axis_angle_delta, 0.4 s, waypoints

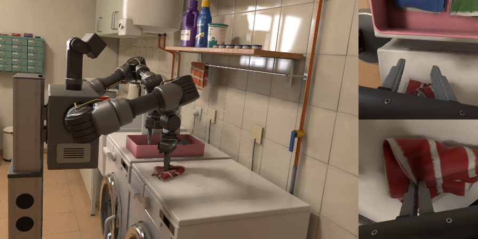R 463 5 874, 0 0 -100, -60 -80 0, 5. L 447 150 948, 0 0 -100, 99 -13 0, 47. Base. Camera -46 -1429 1375, 35 92 -18, 94 -34 8

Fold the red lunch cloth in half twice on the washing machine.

right position: -0.1 0.0 0.0; rotation: 0.18 -0.35 -0.92 0.7; gripper: 0.0
base: 0.0 0.0 -0.1
